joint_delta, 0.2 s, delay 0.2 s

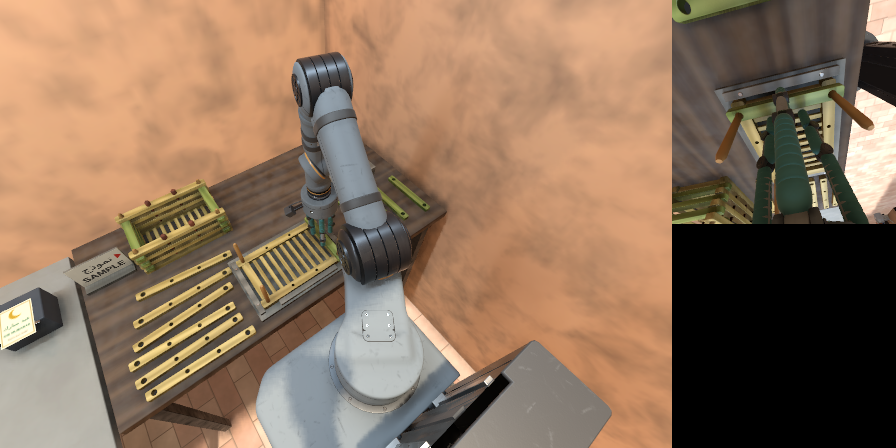R joints 36 -22 48 126 -3 7 45, 472 -169 56, 0 0 -100, -87 -50 0, 47. Torso joints 856. Base. Camera 0 125 861, 48 -35 -80, -59 -80 0

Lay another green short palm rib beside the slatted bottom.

R553540485420481610371500 B500500500
